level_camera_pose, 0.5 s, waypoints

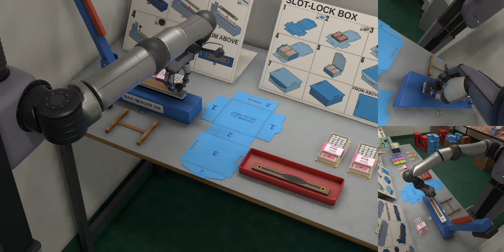R -62 1135 1447, 0 100 0, -86 0 -51, 19, tips 13 24 104, 20 55 105, 5 55 105, -9 36 47. Camera 1239, -2 67 75, 100 3 0
R485784612500600500414500449019t500500500i500500500m500500500r500500500

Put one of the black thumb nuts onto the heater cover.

R485784612500600500414500449004t502514495i499493498m500494497
